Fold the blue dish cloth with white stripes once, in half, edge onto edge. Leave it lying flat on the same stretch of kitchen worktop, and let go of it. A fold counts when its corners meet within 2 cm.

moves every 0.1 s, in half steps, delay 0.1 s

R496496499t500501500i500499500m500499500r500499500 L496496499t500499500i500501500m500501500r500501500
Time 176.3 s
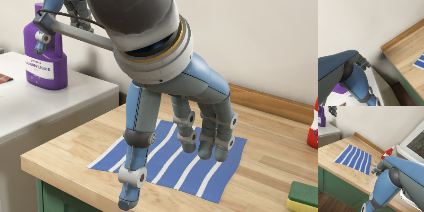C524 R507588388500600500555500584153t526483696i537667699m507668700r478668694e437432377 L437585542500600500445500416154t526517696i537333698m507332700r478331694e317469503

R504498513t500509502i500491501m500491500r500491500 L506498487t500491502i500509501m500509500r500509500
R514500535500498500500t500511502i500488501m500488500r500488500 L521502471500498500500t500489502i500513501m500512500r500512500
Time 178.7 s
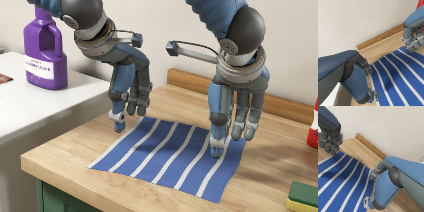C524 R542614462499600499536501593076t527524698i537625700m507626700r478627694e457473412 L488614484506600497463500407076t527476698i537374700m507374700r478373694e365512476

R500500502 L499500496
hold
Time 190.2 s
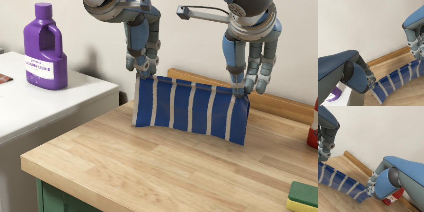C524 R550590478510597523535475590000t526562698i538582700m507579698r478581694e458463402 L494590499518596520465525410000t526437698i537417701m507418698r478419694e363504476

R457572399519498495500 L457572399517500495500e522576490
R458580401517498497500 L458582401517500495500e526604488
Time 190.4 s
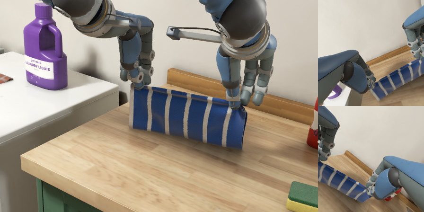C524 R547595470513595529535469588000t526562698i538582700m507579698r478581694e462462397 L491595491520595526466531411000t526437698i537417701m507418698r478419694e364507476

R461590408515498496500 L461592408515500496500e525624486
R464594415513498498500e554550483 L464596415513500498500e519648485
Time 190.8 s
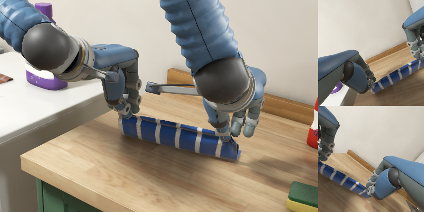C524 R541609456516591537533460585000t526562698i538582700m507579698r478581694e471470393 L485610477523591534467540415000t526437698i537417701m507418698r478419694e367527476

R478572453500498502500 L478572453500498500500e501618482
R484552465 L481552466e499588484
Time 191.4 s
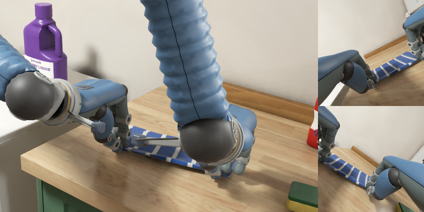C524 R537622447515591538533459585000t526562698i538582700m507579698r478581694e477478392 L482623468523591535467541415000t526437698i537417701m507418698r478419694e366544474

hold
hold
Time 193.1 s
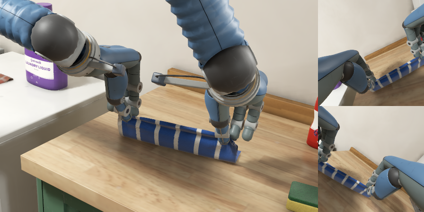C524 R543603463509596527534472590000t526562698i538582700m507579698r478581694e463464398 L488603484517596524465528411000t526437698i537417701m507418698r478419694e363531482

R530426584487502502500 L530426584
R525448575 L525448575492500499500
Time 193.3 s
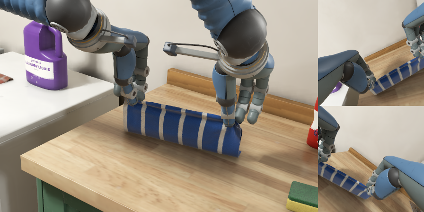C524 R546598468507597522535477591000t526562698i538582700m507579698r478581694e461463400 L490598489515597519464524410000t526437698i537417701m507418698r478419694e362529482

R518472558 L518472558
R513484543 L513484543
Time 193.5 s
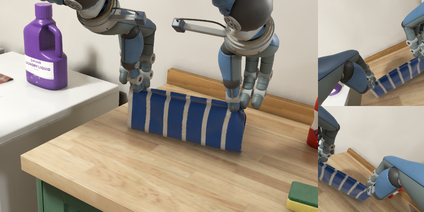C524 R549593476506598518535481592000t526562698i538582700m507579698r478581694e458465405 L493593497514598515464519409000t526437698i537417701m507418698r478419694e363526482

R506490525 L506492523
hold
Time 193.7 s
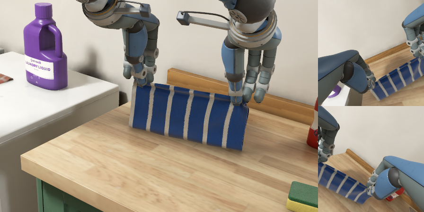C524 R550591480507598518535481592000t526562698i538582700m507579698r478581694e457466406 L495592501514598515464519409000t526437698i537417701m507418698r478419694e363526482

L495496503
hold
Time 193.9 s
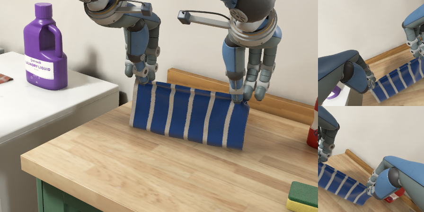C524 R551591481507598519535480591000t526562698i538582700m507579698r478581694e457466406 L495592502515598515464520409000t526437698i537417701m507418698r478419694e362526482

L496496499502500498500
hold
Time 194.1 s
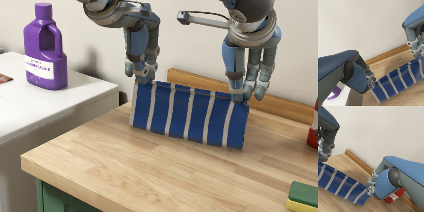C524 R550591481508598519535479591000t526562698i538582700m507579698r478581694e458466406 L495592502515598516465521409000t526437698i537417701m507418698r478419694e362526483

R496498499
hold
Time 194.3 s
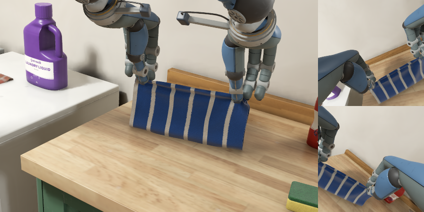C524 R551591481508598520535479591000t526562698i538582700m507579698r478581694e458466406 L495592502516597516465521409000t526437698i537417701m507418698r478419694e362526483

hold
R494496497 L494496497
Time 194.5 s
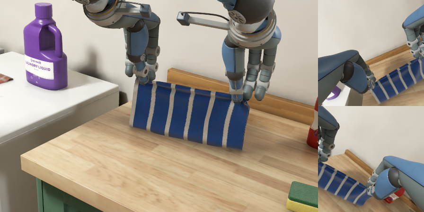C524 R551592481508598520535479591000t526562698i538582700m507579698r478581694e458466406 L495592502516597517465521409000t526437698i537417701m507418698r478419694e362526483

hold
hold
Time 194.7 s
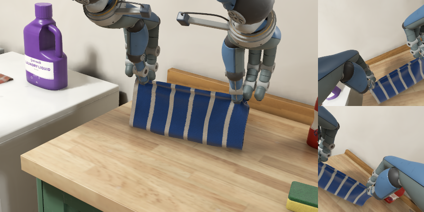C524 R550592481508598520535479591000t526562698i538582700m507579698r478581694e458466405 L495592502516597517465521409000t526437698i537417701m507418698r478419694e362526483

hold
hold
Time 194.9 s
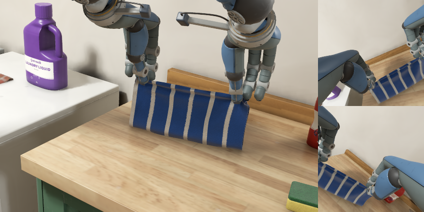C524 R550592481508598520535479591000t526562698i538582700m507579698r478581694e458466405 L495592501516597517465521409000t526437698i537417701m507418698r478419694e362526483

hold
hold
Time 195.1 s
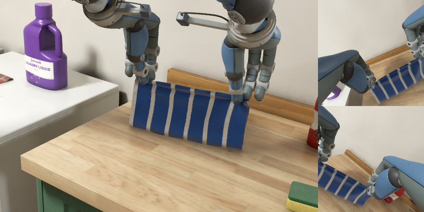C524 R550592481508598520535479591000t526562698i538582700m507579698r478581694e458466405 L495592501516597517465521409000t526437698i537417701m507418698r478419694e362526483

hold
R496496499
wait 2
R495500495 L495500495
R492506488 L492506488
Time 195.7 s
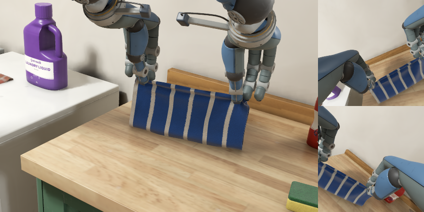C524 R550592481508598520535479591000t526562698i538582700m507579698r478581694e458466405 L495592501516597517465521409000t526437698i537417701m507418698r478419694e362526483

R488520476 L486520475
R483534460 L481534460
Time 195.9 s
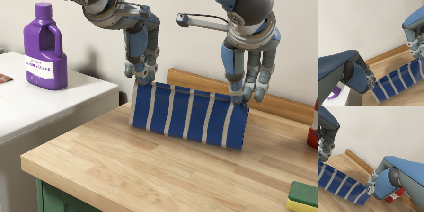C524 R550593479508598519535479591000t526562698i538582700m507579698r478581694e458466405 L495593500516597517465521409000t526437698i537417701m507418698r478419694e362526483

R475550443 L475550443
R470560430502500498500 L470562430502500500500e509546485
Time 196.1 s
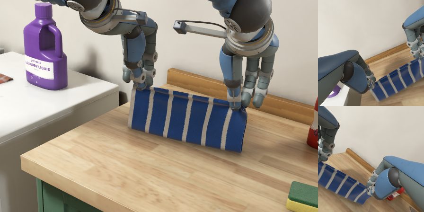C524 R548597475508598520535479591000t526562698i538582700m507579698r478581694e459466404 L493597496516597517465521409000t526437698i537417701m507418698r478419694e362528483

R467568421504500499500 L467570421504500499500
R465574419507500497500 L465576419506500499500
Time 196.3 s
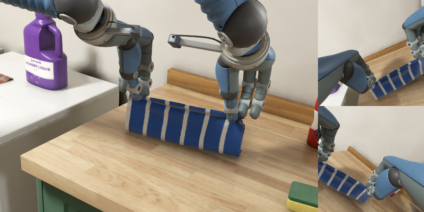C524 R547601471509598520535478591000t526562698i538582700m507579698r478581694e460466403 L491601492516597517465522409000t526437698i537417701m507418698r478419694e362530483

R465574423507500497500 L467576421506500499500
R468574427509498497500 L468574427508500499500
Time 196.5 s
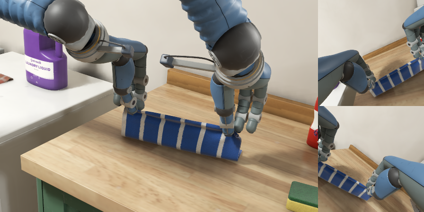C524 R544609463510597523535475590000t526562698i538582700m507579698r478581694e464467399 L488609484518596520465525410000t526437698i537417701m507418698r478419694e362535482

R470566438506498499500 L472566436506500499500
R477558447506498499500 L474556449506500499500e516546468
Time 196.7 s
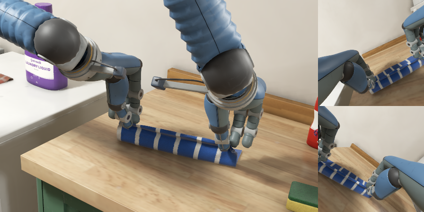C524 R542614459511596525535472590000t526562698i538582700m507579698r478581694e466469399 L487614479519596522465527410000t526437698i537417701m507418698r478419694e362537481

R481544460504500501500 L481544460504500501500
R485532471504500501500 L485532471504500501500
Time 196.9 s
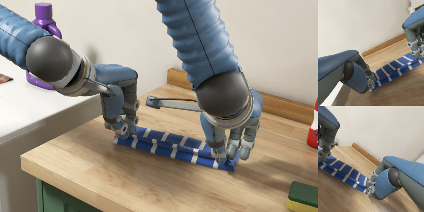C524 R540620454512595528534470589000t526562698i538582700m507579698r478581694e471473397 L485620474519595524465530411000t526437698i537417701m507418698r478419694e363541479

R489516484 L491518484
L493506493
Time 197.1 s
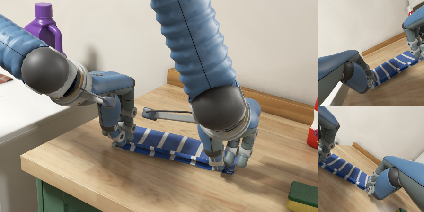C524 R539622452512595529534469589000t526562698i538582700m507579698r478581694e472474396 L484622473519595526465531411000t526437698i537417701m507418698r478419694e364543478

hold
hold
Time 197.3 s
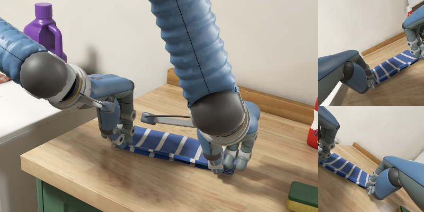C524 R539622452511595529534469589000t526562698i538582700m507579698r478581694e472475396 L484622472519595526465531411000t526437698i537417701m507418698r478419694e364543478

hold
R498496500
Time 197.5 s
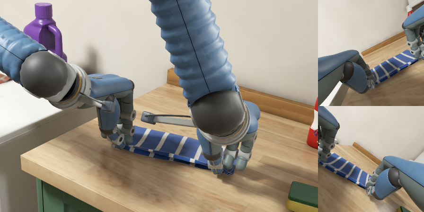C524 R539622452511595529535469589000t526562698i538582700m507579698r478581694e472475396 L484622472519595525465531411000t526437698i537417701m507418698r478419694e364543478

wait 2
L498496502
hold
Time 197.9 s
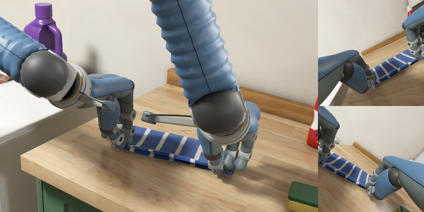C524 R539622452511595528534469589000t526562698i538582700m507579698r478581694e472475396 L484622472519595525465531411000t526437698i537417701m507418698r478419694e364543478

hold
hold
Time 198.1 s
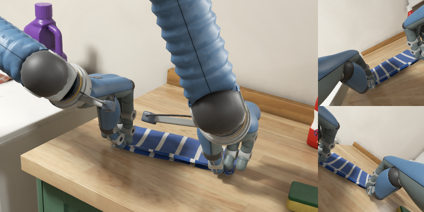C524 R539622452511595528534469589000t526562698i538582700m507579698r478581694e472475396 L484622473519595525465531411000t526437698i537417701m507418698r478419694e364543478

R494498497502500498500 L494498497504500499500
R495498495507500497500t502513495i499495497m500505500r499508501 L495500495507500497500t502487495i499505498m500496500r499492501
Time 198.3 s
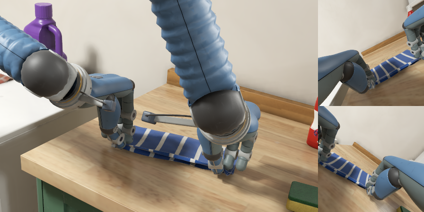C524 R539622452511595529534469589000t526562698i538582700m507579698r478581694e472475396 L484622473519595526465531411000t526437698i537417701m507418698r478419694e364543478

R495500495507500497500t501490499i499514501m500518501r499520501 L495500495507500497500t501511500i500485500m499482501r499480501
R495498495507500497500t500470501i499533500m500536502r499539502 L495498495507500497500t502525501i500468499m500474501r500473501
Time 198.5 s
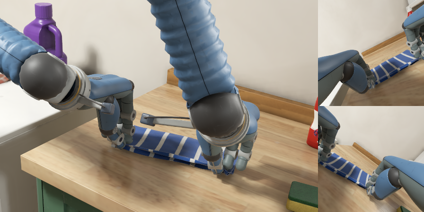C524 R539622451512594531534467588000t525563697i537585700m507585698r477589695e473475395 L484623472520594528466533412000t525435696i537414701m507413699r478411695e364543477

R495496495504500499500t502470502i499529500r501528499 Lt502530502i500471500m500470501r500470500
R495494495504500499500t500478501i500517499r501515498 L495494495504500499500t500525501i500485499r501482499
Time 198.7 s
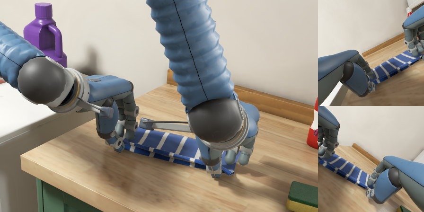C524 R539622452513594533534465587040t526544698i537609701m507611700r477615696e474476395 L484622473521593529466535413037t528454698i537390700m507393699r478391695e364543477

R493498491t500483501i500509499m500507500r501504498 L493496493t498519501i500492499m500489500r500490499
R494498489t500486501 L494498489t498516500
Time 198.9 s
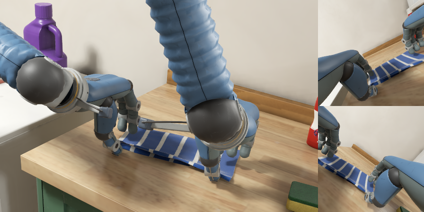C524 R539621451513593533534464587051t527538698i537614700m507616700r478617694e474476394 L483622473521593530466536413051t528462698i537387700m507383700r478383694e365543477

R493498484t500487500 L493498483500500500500m500499500
R490494478498500502500t500488500 L490494476498500502500t498512500
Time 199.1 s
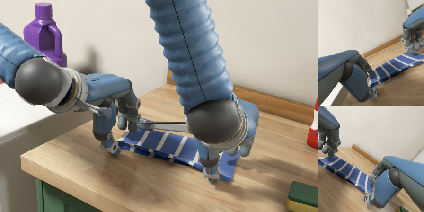C524 R539621451513593533534464587058t527533698i537618700m507618700r478619694e474475394 L483621472521593530466536413058t527466697i537383699m507382699r478381694e365543477

R487486469493500503500 L485486469493500503500t498510500
R488474465489500504500 L480474466489500504500t498509501
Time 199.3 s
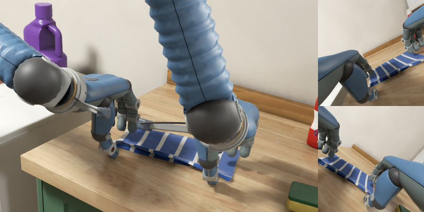C524 R538621448513594532534465587064t527528697i537618700m507618700r478619694e474474393 L482621470521593529466535413064t526472697i537382699m507382699r478381694e365543476

R492452464483500505500 L475452471483500507500t499505501
R502430468476500508500t500504500 L469430480478500508500t501496500
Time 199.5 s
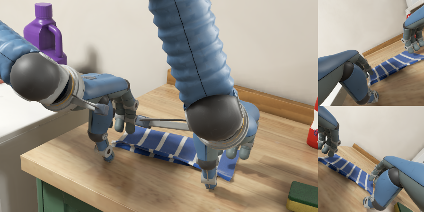C524 R537619445511595529535469589067t526524698i537618700m507618700r478619694e472470392 L481618466519595526466531411069t525477698i537382699m507382699r478381694e364541478

R511412473472498511500t500507500 L465412490472500511500t501492500e482468535
R521402475467500513500 L462404497467500513500
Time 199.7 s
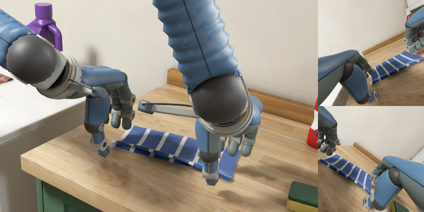C524 R537612442508597522535477591064t527528698i537618700m507618700r478619694e467464392 L478612465517597519465524409065t526473698i537382699m507382699r478381694e362537481

R526402478468500511500t500504500 L463404504467500515500
R527408482468502509500 L468412507469500513500t500498500
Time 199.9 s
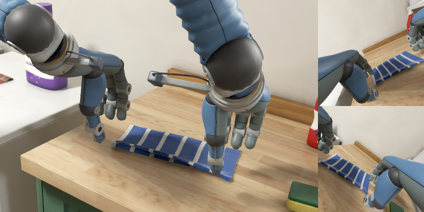C524 R539607441505599515535484592061t527530698i537618700m507618700r478619694e465461392 L476606465514598512465516408062t526470698i537382699m507382699r478381694e361536483

R524424488474500508500 L474428508476500510500
R517442493481500505500 L481446507483500507500
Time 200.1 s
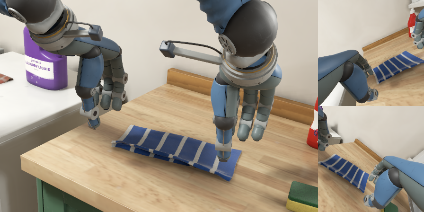C524 R541600439502600506536493593061t527531698i537618700m507618700r478619694e460457394 L473600465511599503464507407061t526469698i537382699m507382699r478381694e359533487

R509466497 L487466506489500504500
R502482498
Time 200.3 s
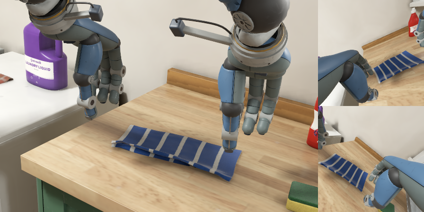C524 R543595438500600500536500593060t527531698i537618700m507618700r478619694e455456398 L471595465508600498464501407061t526468698i537382699m507382699r478381694e357530490

L496490499
hold
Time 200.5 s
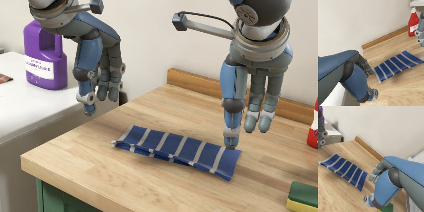C524 R543594438500600500536500593060t527531698i537618700m507618700r478619694e455456399 L471594465508600497464500407061t526468698i537382699m507382699r478381694e357530490

hold
R496496499
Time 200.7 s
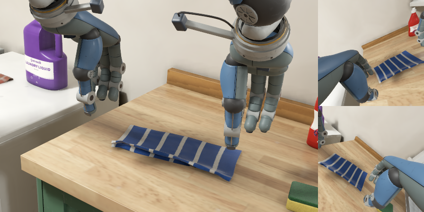C524 R543594438500600500536500593060t527531698i537618700m507618700r478619694e455456399 L471594465508600497464500407061t526468698i537382699m507382699r478381694e357530490

hold
L500498498
L515502496
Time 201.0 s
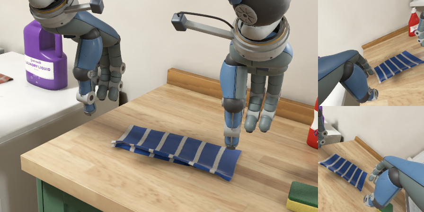C524 R543594438500600500536500593060t527531698i537618700m507618700r478619694e455456399 L471594465508600497464500407061t526468698i537382699m507382699r478381694e357530490

L534508492
L551524488
